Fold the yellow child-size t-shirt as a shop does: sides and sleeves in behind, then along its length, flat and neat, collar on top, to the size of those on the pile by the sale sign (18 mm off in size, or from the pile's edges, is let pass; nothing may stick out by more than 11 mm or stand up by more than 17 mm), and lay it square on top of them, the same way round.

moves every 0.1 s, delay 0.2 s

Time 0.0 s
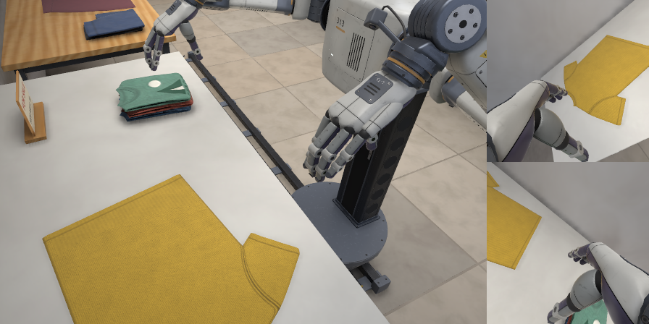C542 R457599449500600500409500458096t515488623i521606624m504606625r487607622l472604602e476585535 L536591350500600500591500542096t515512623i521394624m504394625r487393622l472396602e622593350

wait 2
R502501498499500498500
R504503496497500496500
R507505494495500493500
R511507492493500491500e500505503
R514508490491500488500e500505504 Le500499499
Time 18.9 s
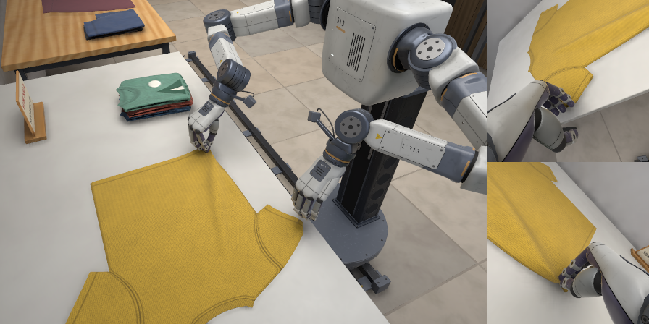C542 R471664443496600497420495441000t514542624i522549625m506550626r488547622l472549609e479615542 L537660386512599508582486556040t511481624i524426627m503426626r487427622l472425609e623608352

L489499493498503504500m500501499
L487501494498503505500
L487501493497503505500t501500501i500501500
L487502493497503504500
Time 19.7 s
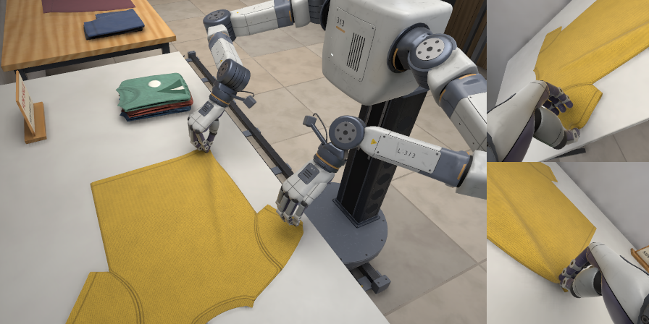C542 R471664443496600497420495441000t514542624i522548625m506550626r488547622l472549609e479615542 L527660380501600501587499549038t514480624i522427626m504427625r487427622l472424609e622610352

L492513496499500502500
L495515498
L497515499
L499513500
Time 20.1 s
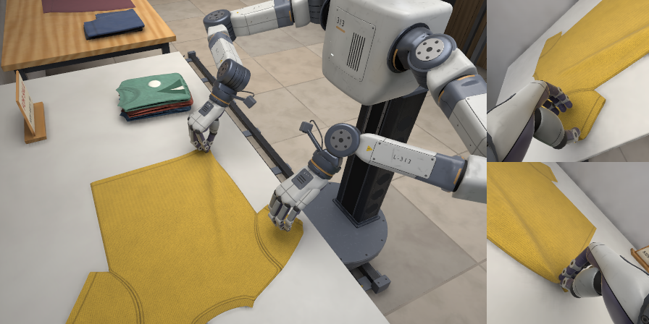C542 R471664443496600497420495441000t514542624i522549625m506550626r488547622l472549609e479615542 L523663378497600499588503547037t515479624i521427625m504427625r487427622l472424609e621612352

L500510500
hold
hold
hold
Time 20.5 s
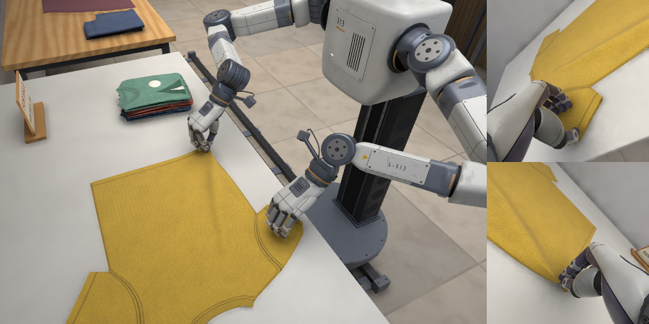C542 R471664443496600497420495441000t514542624i522549625m506550626r488547622l472549609e479615542 L522668378496600498588504547038t515479624i521427625m504427625r487427622l472424609e621614352

Lt500496500i500504500m500505500r500505500l500506500
hold
Lt500496500i500504500m500505500r500505500l500506500
L500502499t500496500i500504500m500505500r500505500l500505500
Lt500496500i500504500m500505500r500505500l500505500
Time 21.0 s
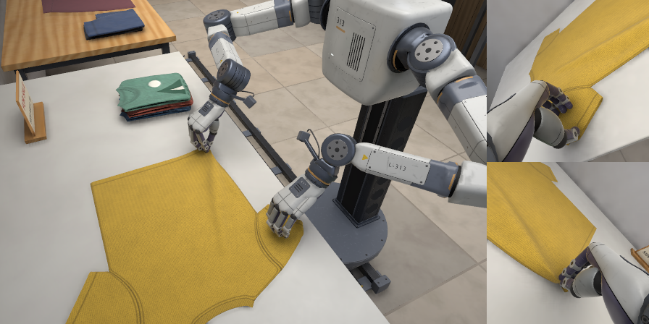C542 R471664443496600497420495441000t514542624i522549625m506550626r488547622l472549609e479615542 L522668378497600498588504547031t515477624i521431625m504431625r487431622l472430609e621614352

Li500504500m500505500r500505500l500505500
Lt501496500i500504500m500505500r500505500l501505500
Lt501496500i500504500m500505500r500505500l501505500
Lt501496500i500504500m500505500r500505500l500505500
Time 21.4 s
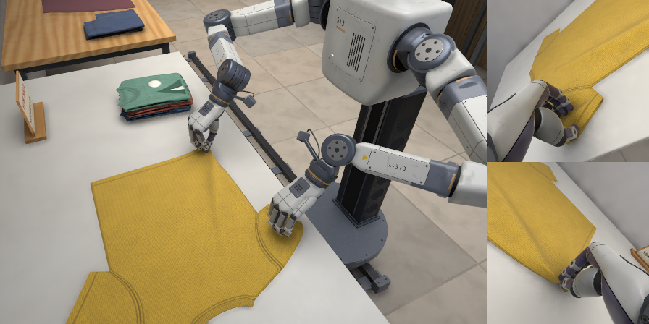C542 R471664443496600497420495441000t514542624i522549625m506550626r488547622l472549609e479615542 L522668378497600498588504547023t514473624i521435625m504436625r487436622l472435609e621614352

Lt500496500i500504500m500505500r500505500l500504500
Lt500496500i500504500m500505500r500505500l500505500
Lt500495500i500504500m500505500r500505500l500505500
Lt500495500i500505500m500506500r500505500l500505500
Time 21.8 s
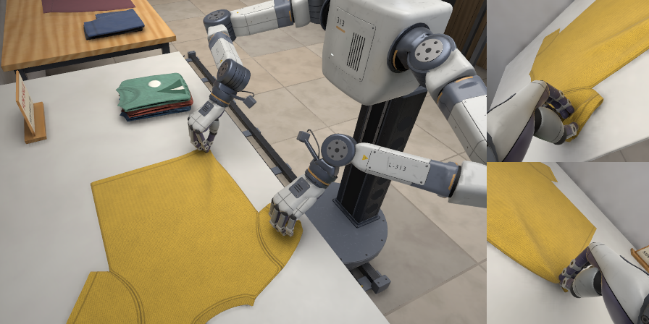C542 R471664443496600497420495441000t514542624i522549625m506550626r488547622l472549609e479615542 L522668378496600498588504547013t515469624i521440625m504443626r487443622l472441609e621614352

Lt500495500i500505500m500506500r500505500l500505500
Lt500495500i500505500m500506499r500506500l500505500
Lt500495500i500505500m500505499
Lt500494500i500505500
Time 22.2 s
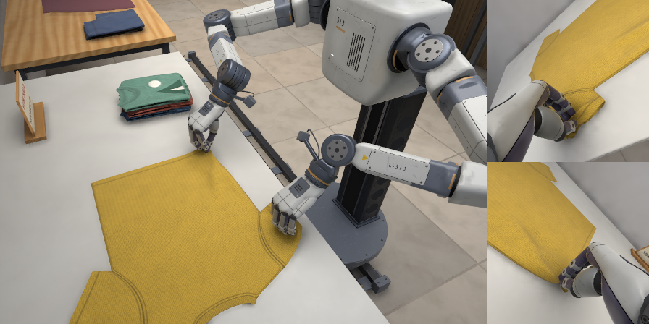C542 R471664443496600497420495441000t514542624i522549625m506550626r488547622l472549609e479615542 L522668378496600498588504547003t515464624i521445625m504448626r487448622l472447609e621614352

Lt500493500i500506499
Lt501491497
Lt502482494i499510496m500507497
L501503500t503475490i498514495m500509496
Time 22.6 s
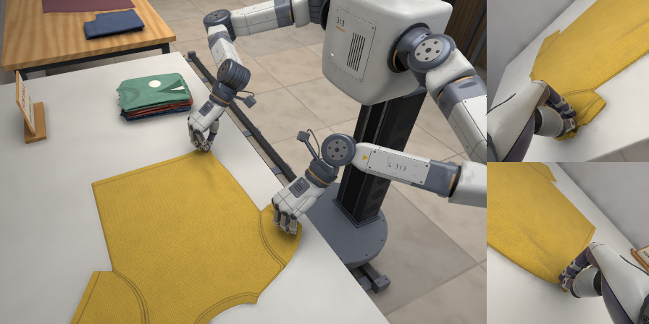C542 R471664443496600497420495441000t514542624i522549625m506550626r488547622l472549609e479615542 L522668378496600498588504547000t515463626i521448626m504450626r487453622l472451609e621614352

Lt503473489i498514494
hold
hold
Li500515494
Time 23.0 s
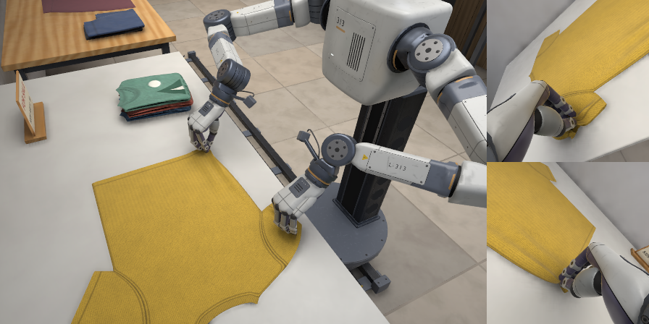C542 R471664443496600497420495441000t514542624i522549625m506550626r488547622l472549609e479615542 L522668378496600498588504547000t514462625i520448626m503452626r487453622l472451609e621614352

hold
hold
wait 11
R501501501500501500500 L502497500
R502501502500502500500 L504492501500500499500
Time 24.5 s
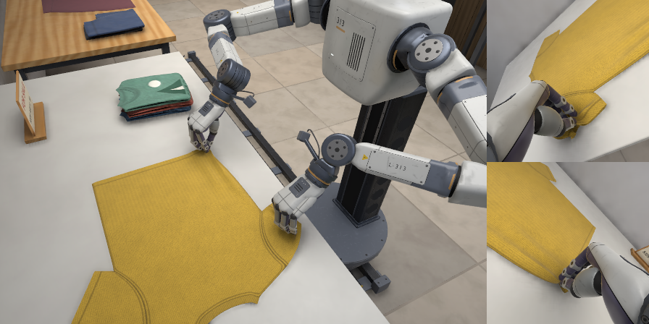C542 R471664443496600497420495441000t514542624i522549625m506550626r488547622l472549609e479615542 L522668378496600498588504547000t515461625i523449626m503452626r487453622l472451609e621614352

R503500504500502499500 L505491502501500498500
R504499505501502499500 L506493504502500498500
R505500505501503499500 L507495505502500496500
R505500505501503499500 L507497505502500495500
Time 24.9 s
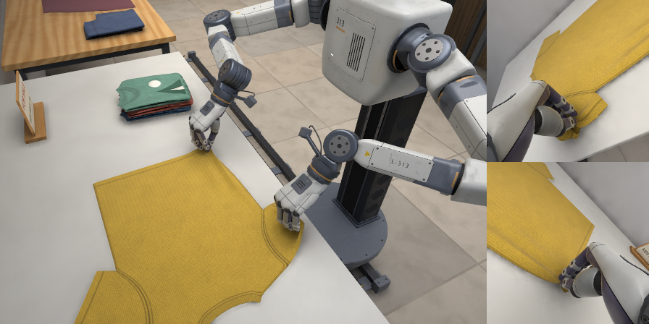C542 R472664444497600498418496443000t514542624i522549625m506550626r488547622l472549609e479615542 L524665379498600500588502547000t515461625i523449626m503452626r487453622l472451609e621612352

R505500505501503498500 L506499506503500495500
R504500506501503498500 L507499507503500494500
R505500505501503499500 L506499508503501494500
R505500505501503499500 L506499508502501495500
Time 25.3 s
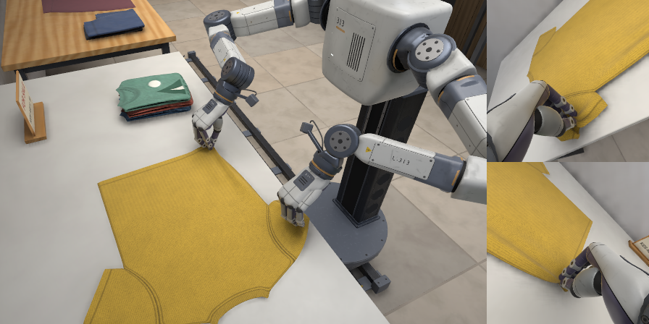C542 R474664446499600499415498447000t514542624i522549625m506550626r488547622l472549609e479616543 L528664382506600503588493547000t515461625i523449626m503452626r487453622l472451609e621612352

R504501504501503499500 L505500506502500496500
R502501503 L504500505502499497500
L502500503
hold
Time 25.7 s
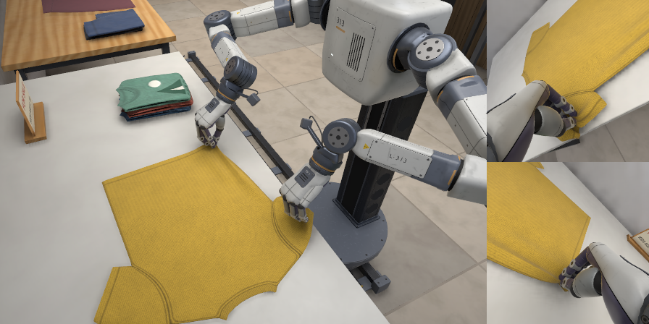C542 R475664448500600500414500450000t514542624i522549625m506550626r488547622l472549609e479616543 L530664384512599506587487547000t515461625i523449626m503452626r487453622l472451609e619613352

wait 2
R502499502 L502500502501500499500
R504500505e500498503 L503501505501500498500
R506500507500501500500e500498504 L505500507502500497500
R508500509e500498507 L506500508502500496500
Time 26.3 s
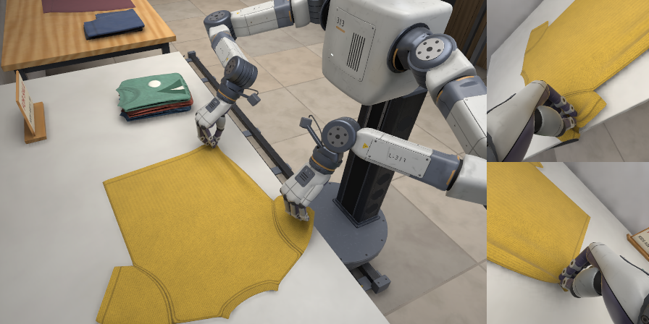C542 R476664449500600500414500450000t514542624i522549625m506550626r488547622l472549609e479616544 L531664385513599507587485547000t515461625i523449626m503452626r487453622l472451609e619613352

R509500511 L508501509502500495500
R509501512 L508501511503500494500e494499499
R510501513 L509501512503500494500
R511501513 L509501513503500494500
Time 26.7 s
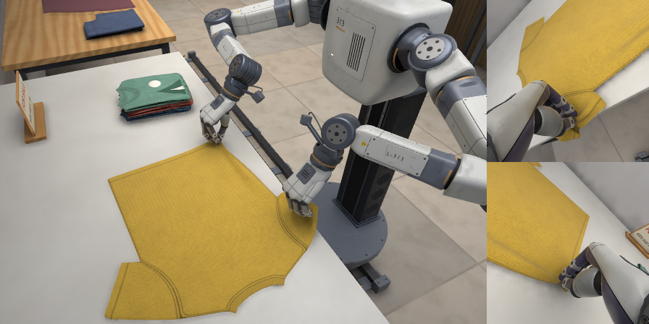C542 R479664453500600500413500450000t514542624i522549625m506550626r488547622l472549609e480616547 L534664389519598510586478546000t515461625i523449626m503452626r487453622l472451609e617613352

R511500513 L510501513504499493500
R511500513500501500500 L510501512504499493500
R511501513 L509501512503500494500
R510501512 L508501512503500494500
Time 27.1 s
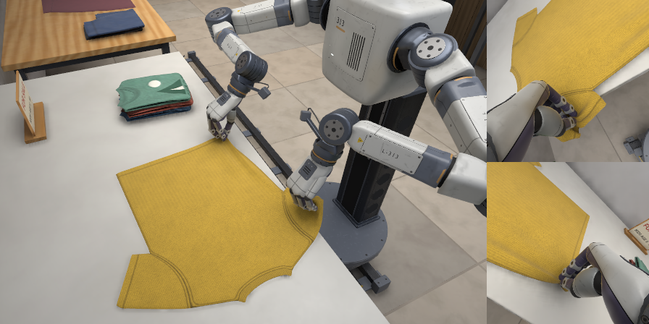C542 R484664458500600500413500450000t514542624i522549625m506550626r488547622l472549609e480616551 L538664395528595515583468546000t515461625i523449626m503452626r487453622l472451609e615614352

R509500511 L508501510503500494500
R508500510 L507501509503500495500
R507500508 L506500507502500496500
R505500506 L504500505501500497500
